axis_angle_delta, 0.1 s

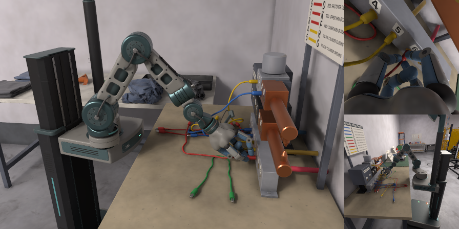R 648 19 37, 71 18 -68, 24 -97 0, 3, tips 0 -12 158, 25 0 157, 0 11 157, 23 0 98. Base. Camera 758 -962 601, -35 86 -38, 93 36 -2

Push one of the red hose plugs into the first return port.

position: 1.6 0.4 0.2; rotation: 0.23 -0.97 0.07 0.7; gripper: 0.0; thumb: 0.0 0.8 -0.4; index: 0.7 0.0 0.1; middle: 0.0 -1.1 -0.5; ring: 0.0 0.0 0.1
base: 0.0 0.0 0.0
